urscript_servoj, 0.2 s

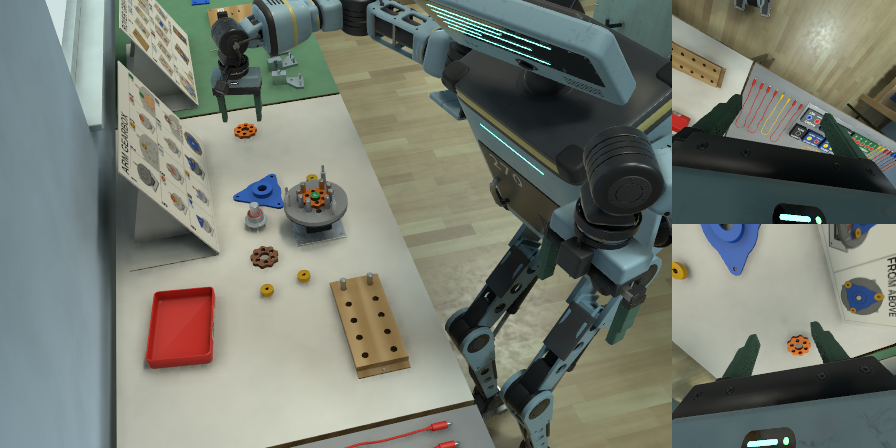R joints 127 84 -102 80 -89 89 -65, 429 -633 939, 0 0 -100, 87 -49 0, 72. L joints 19 125 36 107 -48 101 -145, 366 361 1221, 0 0 -100, 0 100 0, 110. Torso joints 414. Base. Camera 885 712 1894, -33 -64 -69, -87 49 -4
servoj([2.2087, 1.4664, -1.7783, 1.3935, -1.5465, 1.5543, -1.1282]) # right
rq_move(89) # right
servoj([0.3300, 2.1837, 0.6348, 1.8648, -0.8338, 1.7714, -2.5272]) # left
rq_move(0) # left
set_torso([0.414])
set_base([0.000, 0.000, 0.0000])

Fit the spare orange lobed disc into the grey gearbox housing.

servoj([2.1994, 1.4779, -1.7610, 1.3026, -1.5498, 1.5636, -1.0728]) # right
set_base([0.000, 0.000, -0.0001])
